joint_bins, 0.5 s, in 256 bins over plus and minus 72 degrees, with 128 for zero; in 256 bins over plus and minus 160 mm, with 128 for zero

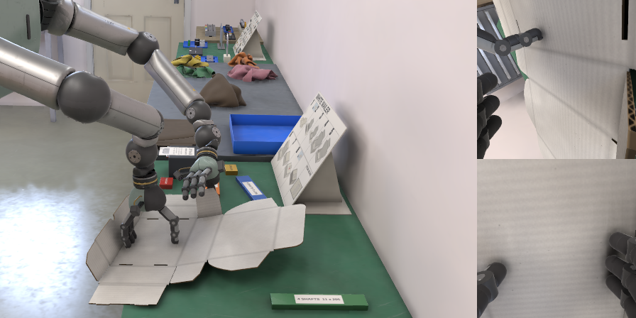R joints 75 12 -111 90 -63 -20 -13, 464 -15 24, 10 2 -100, -100 0 -10, 95, tips 0 -58 144, 23 57 147, 0 54 146, -23 57 147. L joints 62 43 -100 76 -18 32 21, 577 94 77, 12 -84 -53, 36 53 -77, 113, tips 0 68 144, 23 -63 147, 0 -63 147, -23 -62 147. Torso joints 796. Base. Camera 831 -1365 758, -11 93 -35, 99 13 4

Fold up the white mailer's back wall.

127 124 130 114 123 144 121 191 128 129 129 128 128 128 128 130 128 128 122 128 130 136 116 147 144 107 90 204 128 126 128 128 128 128 128 128 128 128 128 128 129 128 128 128
